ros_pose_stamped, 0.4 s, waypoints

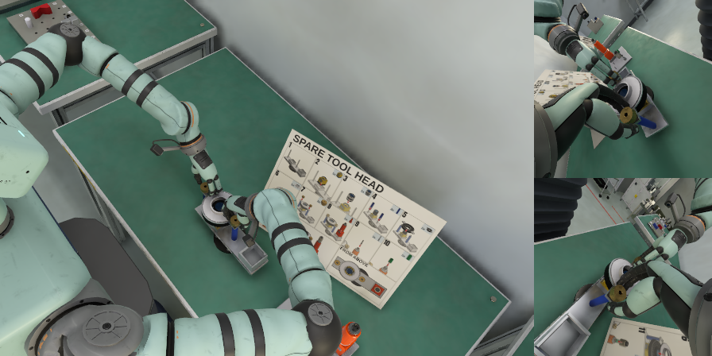R 425 -64 132, 1 -1 -100, -11 99 -1, 30, tips 13 18 104, 20 60 105, 5 60 105. L 424 63 131, 0 1 -100, -13 99 1, 30, tips 13 -18 105, 20 -61 105, 6 -61 105. Base. Camera 88 -429 1080, 42 36 -83, 75 -65 10
right_pose: {position: {x: 0.4248, y: -0.0637, z: 0.1316}, orientation: {x: -0.053, y: 0.999, z: -0.006, w: 0.005}}
right_gripper: {position: 0.0298}
right_thumb: {thumb_x: 0.0126, thumb_y: 0.0178, thumb_z: 0.1042}
right_index: {index_x: 0.0196, index_y: 0.0602, index_z: 0.1048}
right_middle: {middle_x: 0.0055, middle_y: 0.0603, middle_z: 0.1051}
left_pose: {position: {x: 0.4244, y: 0.0631, z: 0.1314}, orientation: {x: 0.067, y: -0.998, z: -0.007, w: 0.000}}
left_gripper: {position: 0.0304}
left_thumb: {thumb_x: 0.0129, thumb_y: -0.0177, thumb_z: 0.1047}
left_index: {index_x: 0.0197, index_y: -0.0607, index_z: 0.1054}
left_middle: {middle_x: 0.0056, middle_y: -0.0606, middle_z: 0.1052}
base: {forward: 0.0000, left: 0.0000, turn_left: 0.000}

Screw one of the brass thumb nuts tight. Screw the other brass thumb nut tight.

right_pose: {position: {x: 0.4235, y: -0.0630, z: 0.1321}, orientation: {x: -0.445, y: 0.896, z: -0.003, w: 0.001}}
right_gripper: {position: 0.0303}
right_thumb: {thumb_x: 0.0125, thumb_y: 0.0176, thumb_z: 0.1041}
right_index: {index_x: 0.0195, index_y: 0.0603, index_z: 0.1047}
right_middle: {middle_x: 0.0055, middle_y: 0.0602, middle_z: 0.1051}
left_pose: {position: {x: 0.4218, y: 0.0617, z: 0.1316}, orientation: {x: 0.415, y: -0.910, z: -0.001, w: 0.001}}
left_gripper: {position: 0.0300}
left_thumb: {thumb_x: 0.0128, thumb_y: -0.0178, thumb_z: 0.1047}
left_middle: {middle_x: 0.0056, middle_y: -0.0607, middle_z: 0.1052}
base: {forward: -0.0001, left: 0.0001, turn_left: 0.000}
